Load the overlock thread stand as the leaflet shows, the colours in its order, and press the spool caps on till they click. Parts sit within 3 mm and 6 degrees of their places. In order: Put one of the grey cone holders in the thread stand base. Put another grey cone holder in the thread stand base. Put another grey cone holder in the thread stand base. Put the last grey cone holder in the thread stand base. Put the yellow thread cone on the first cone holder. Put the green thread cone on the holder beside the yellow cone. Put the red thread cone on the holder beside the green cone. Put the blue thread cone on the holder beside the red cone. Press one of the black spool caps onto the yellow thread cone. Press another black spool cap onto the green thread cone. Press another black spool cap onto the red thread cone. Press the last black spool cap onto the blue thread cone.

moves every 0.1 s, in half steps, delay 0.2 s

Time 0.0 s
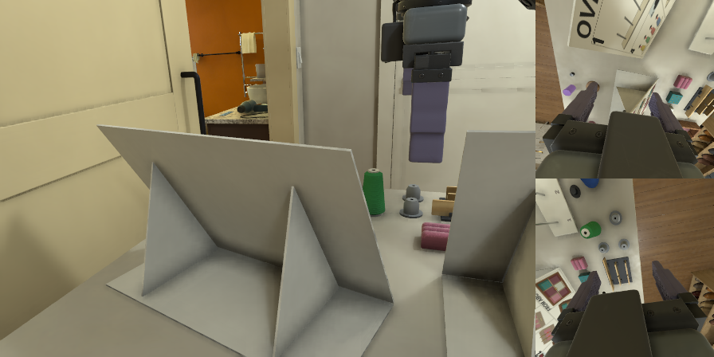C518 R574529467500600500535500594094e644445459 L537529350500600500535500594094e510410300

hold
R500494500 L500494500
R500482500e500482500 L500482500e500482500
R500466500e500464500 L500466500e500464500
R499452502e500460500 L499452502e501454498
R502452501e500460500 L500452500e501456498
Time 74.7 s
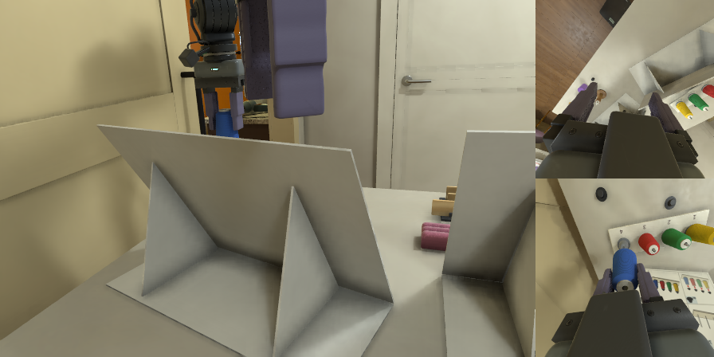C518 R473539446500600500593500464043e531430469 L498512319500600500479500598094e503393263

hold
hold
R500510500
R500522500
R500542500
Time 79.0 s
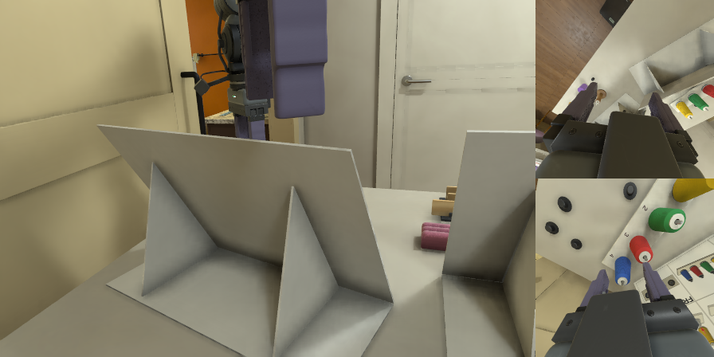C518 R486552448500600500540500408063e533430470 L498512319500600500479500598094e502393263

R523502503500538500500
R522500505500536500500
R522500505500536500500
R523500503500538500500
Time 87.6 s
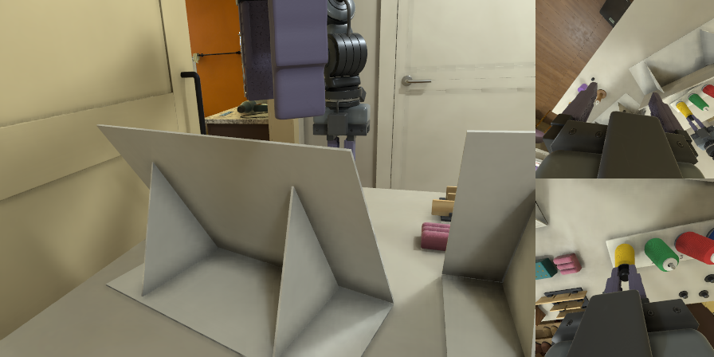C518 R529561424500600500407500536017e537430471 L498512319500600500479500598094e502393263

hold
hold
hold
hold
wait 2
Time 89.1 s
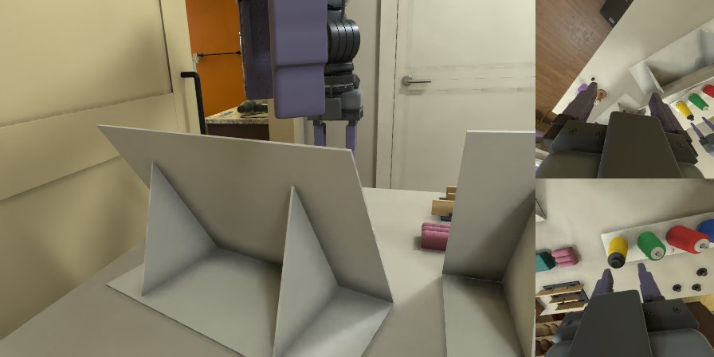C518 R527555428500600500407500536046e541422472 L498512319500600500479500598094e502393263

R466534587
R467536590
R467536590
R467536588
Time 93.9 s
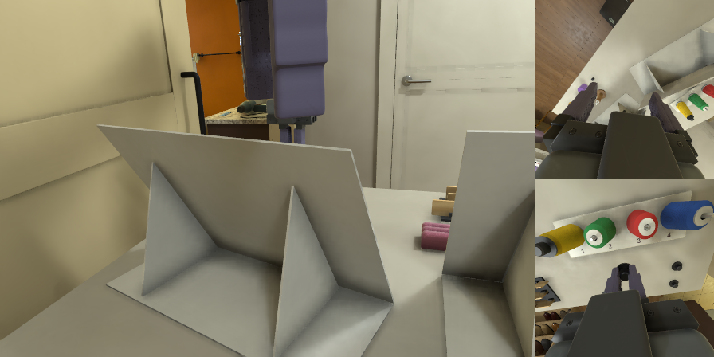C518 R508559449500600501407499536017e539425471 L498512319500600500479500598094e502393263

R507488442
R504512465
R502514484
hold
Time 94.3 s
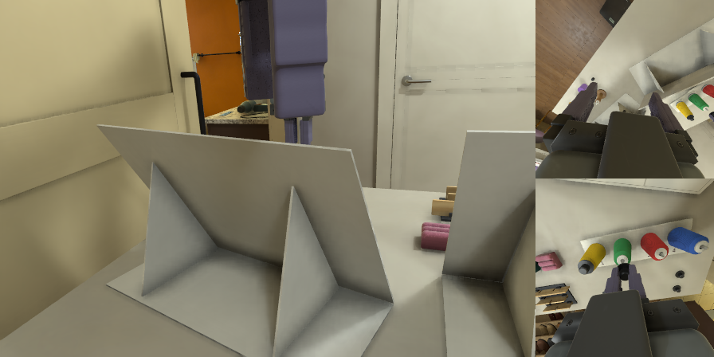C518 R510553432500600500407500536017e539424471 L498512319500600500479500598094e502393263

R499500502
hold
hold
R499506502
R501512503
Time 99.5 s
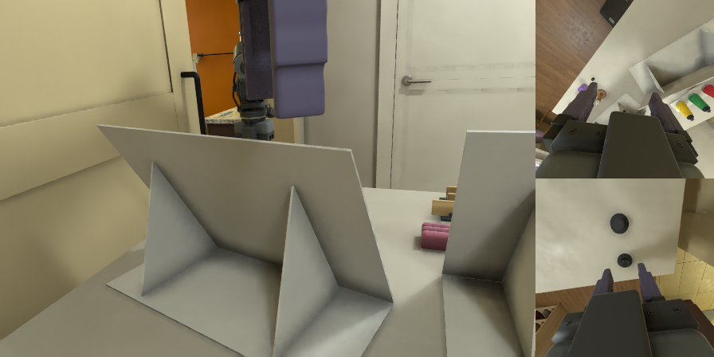C518 R485578502500600500407500536046e521454460 L498512319500600500479500598094e502393263

R500526500
R500538500501502498500
R500544500
R500538500
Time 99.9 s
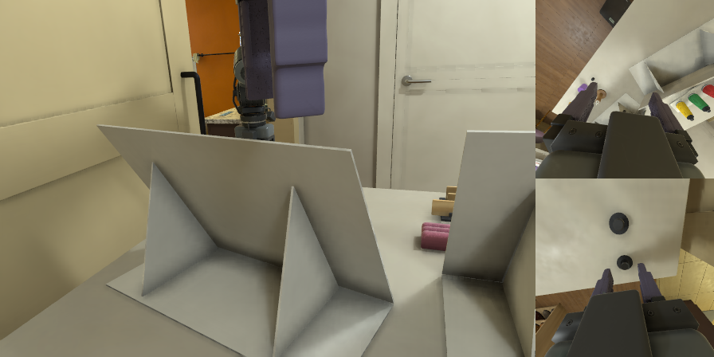C518 R485581502500600500407500536046e520458458 L498512319500600500479500598094e502393263

R502528501
R499514502
hold
hold
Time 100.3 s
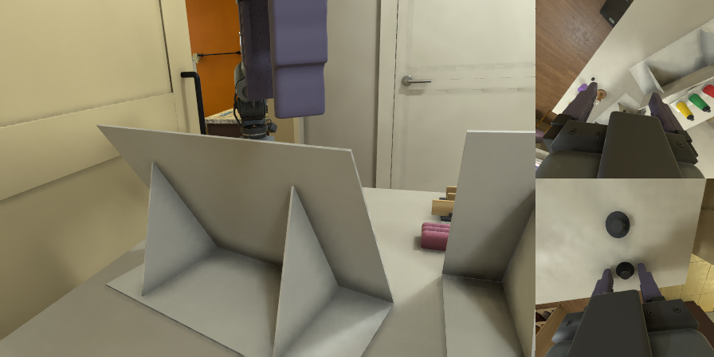C518 R486590502501600500407501537046e518470450 L498512319500600500479500598094e502393263

hold
R500500500500500500460
R500500500500500500460
R500500500500500500460
hold
R500500500500500500460
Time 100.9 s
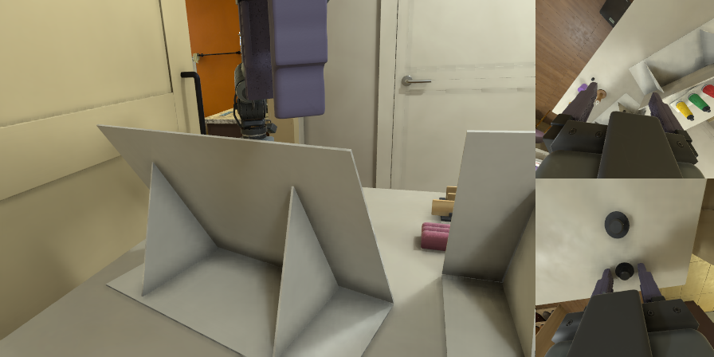C518 R485590502501600500407500537046e518471449 L498512319500600500479500598094e502393263

R500500500500500500472
hold
hold
R500498500
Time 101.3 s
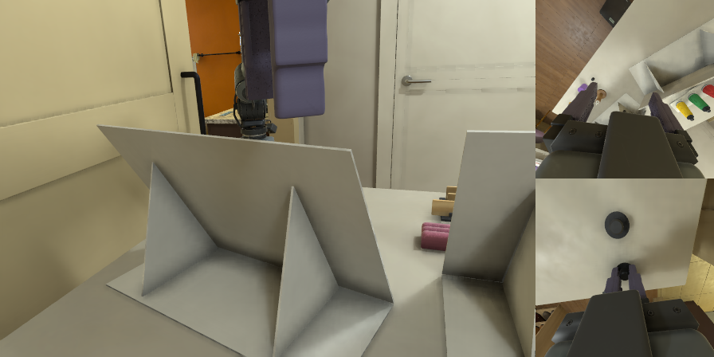C518 R485590502501600500407500537017e518471449 L498512319500600500479500598094e502393263

R502484496
R502468490
R503454473
R505450448
R504448428
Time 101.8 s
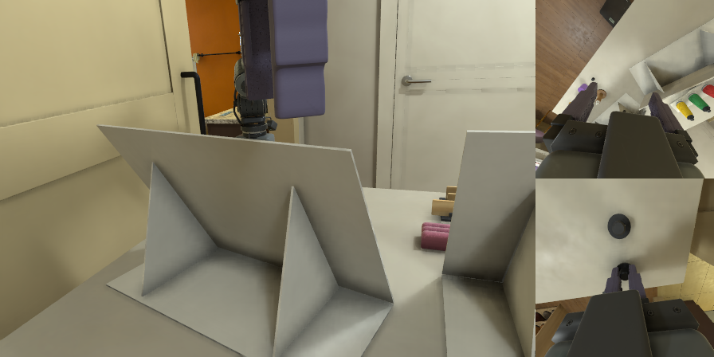C518 R486586501500600501407500537017e519464455 L498512319500600500479500598094e502393263

R507448412
R508448404
R509448402
R509450402
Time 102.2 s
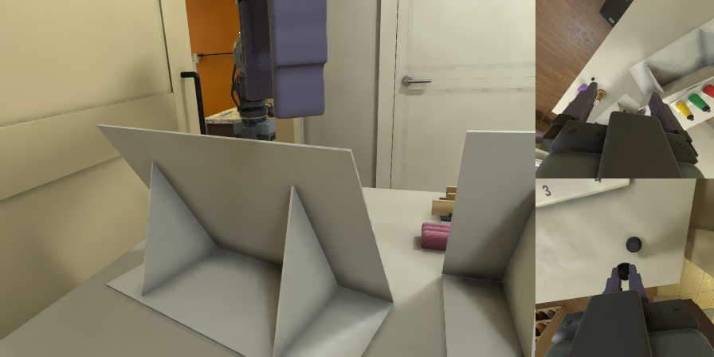C518 R487575487500600501407500537017e527444466 L498512319500600500479500598094e502393263

R510450402
R510450402
R508450404
R509454406
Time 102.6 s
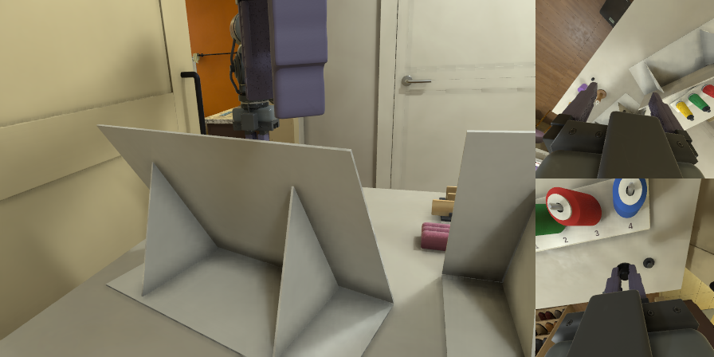C518 R489563465500600501407500537017e532433469 L498512319500600500479500598094e502393263

R509458411
R506478429
R503506456
R501516477
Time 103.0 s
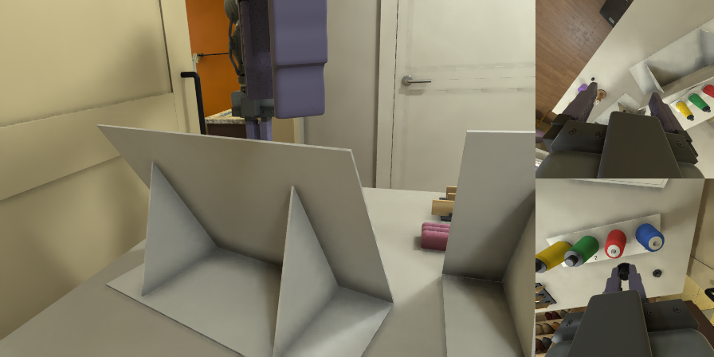C518 R491553445500600501407500537017e534429470 L498512319500600500479500598094e502393263

hold
hold
hold
hold
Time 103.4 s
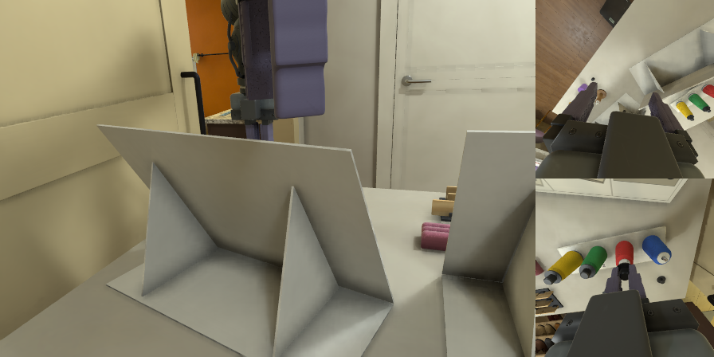C518 R491554438501600500407501537017e532431470 L498512319500600500479500598094e502393263

R501506498
R503512499
R503514499
R500514500
R500516500
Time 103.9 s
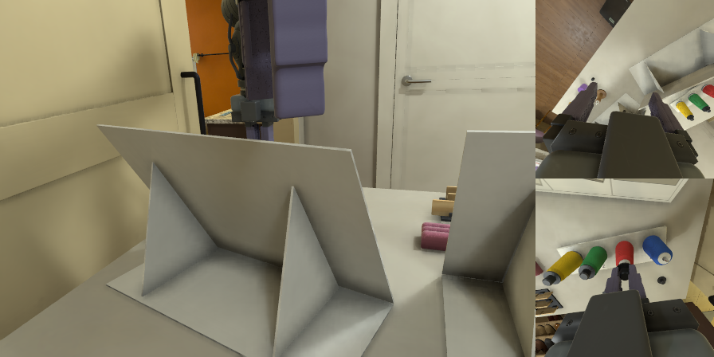C518 R491555438501600500407501537017e532432469 L498512319500600500479500598094e502393263

R502518501
R502516501
R500516500
R500516500
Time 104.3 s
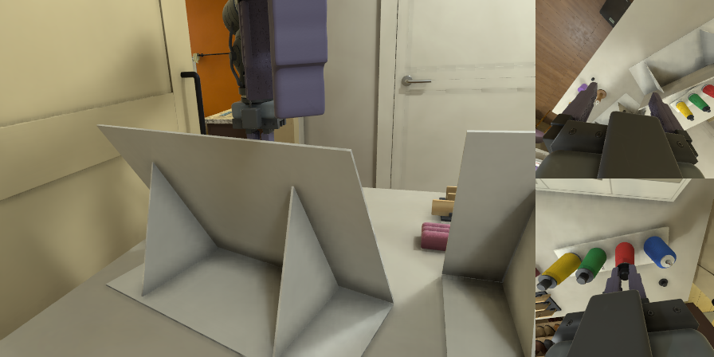C518 R491559438501600500407501537017e531434469 L498512319500600500479500598094e502393263

R500516500
R500516500
R500514500
hold
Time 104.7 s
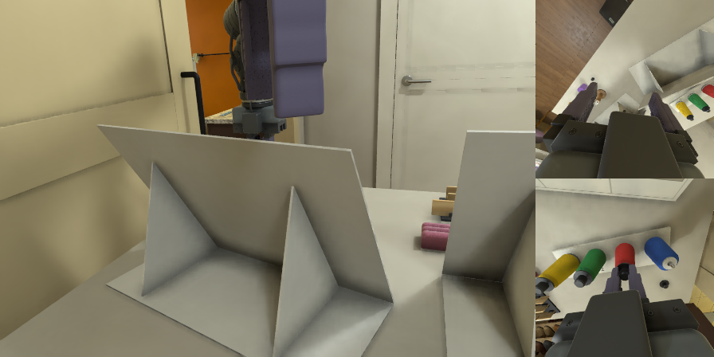C518 R491561438501600500407501537018e530435468 L498512320500600500479500598094e502393263

hold
R500506500
R500500500
R500498500
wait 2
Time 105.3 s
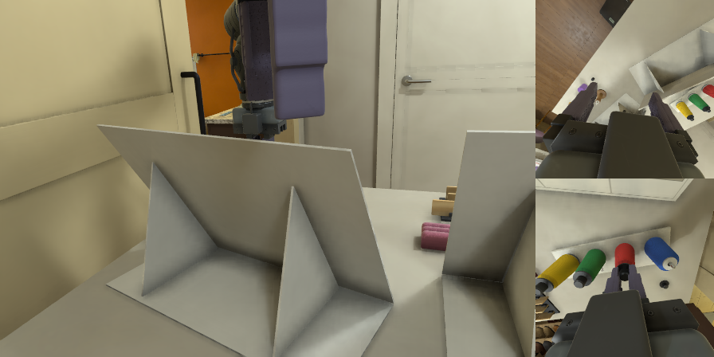C518 R491561438500600500407500537017e530435469 L498512319500600500479500598094e502393263

R500498500500500500529
hold
hold
hold
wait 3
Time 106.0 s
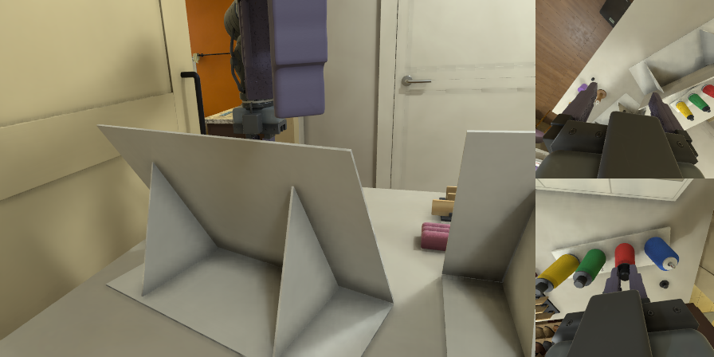C518 R491561438500600500407500537026e530435469 L498511319500600500479500598094e502393263

hold
R500498500
R499486502
R496472509
R491472533
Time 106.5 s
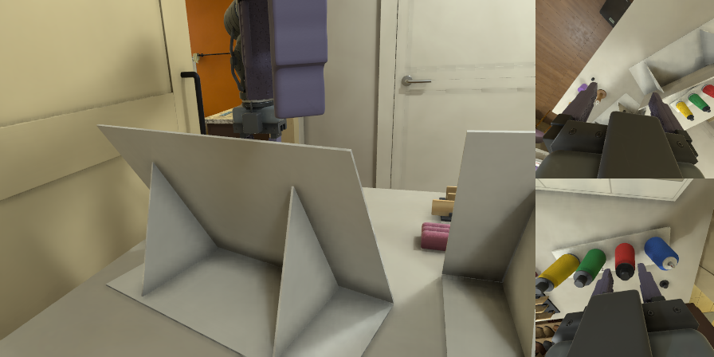C518 R491560438500600500407500537046e531435469 L498512319500600500479500598094e502393263

R484484558
R478510578
R475532587
R474542589
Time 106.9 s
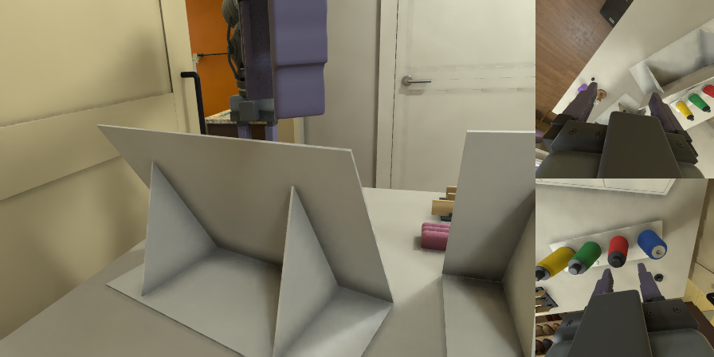C518 R489555445500600500407500537046e533431470 L498512319500600500479500598094e502393263

R474544589
R474544589
R475544587
R475546581
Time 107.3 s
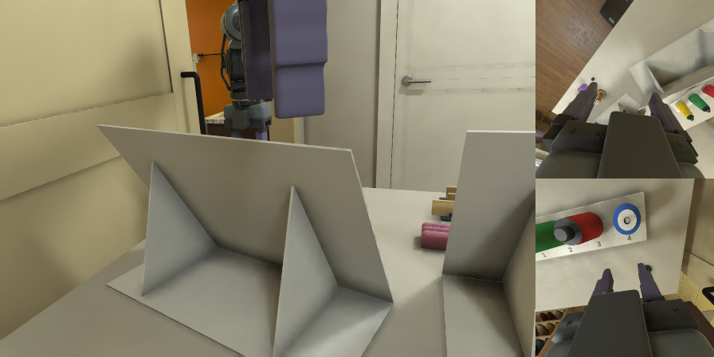C518 R484564465501600500407501537046e530436468 L498512319500600500479500598094e502393263

R480548568
R489544543
R494534519502498501500
R497520507
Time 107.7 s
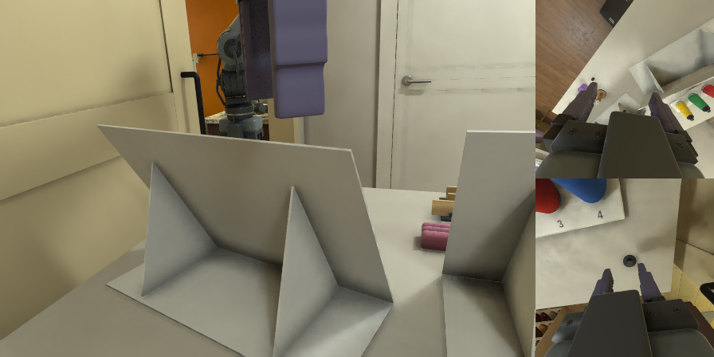C518 R479573481501600500407501537046e524448464 L498512319500600500479500598094e502393263

hold
hold
hold
R500512500
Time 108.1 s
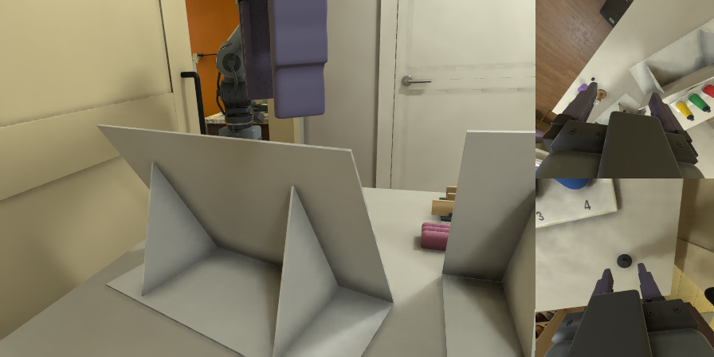C518 R477579485500600500407500536046e522453461 L498512319500600500479500598094e502393263

R502526501
R503538499
R500542500
R500536500
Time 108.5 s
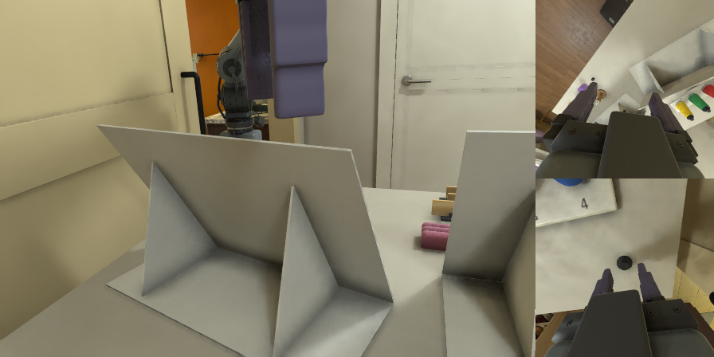C518 R478582485500600500407500536046e521455460 L498512319500600500479500598094e502393263

R500526500
R501514503
hold
R500500500
